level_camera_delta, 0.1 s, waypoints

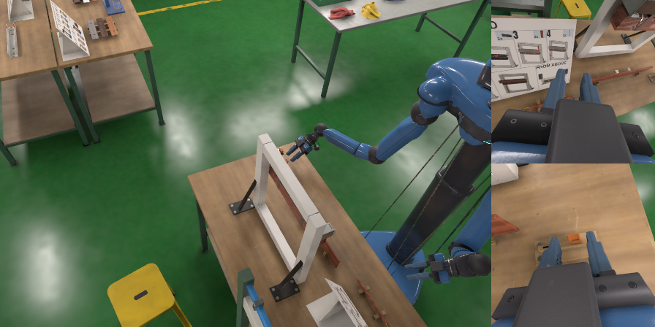R 297 1565 1349, -68 67 -30, -40 0 92, 40. L 637 1275 553, -83 55 10, 1 -17 99, 25. Base. Camera 2521, 2 77 64, 100 -3 0

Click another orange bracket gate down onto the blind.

R485516493500500500500 L500500500 B500500500
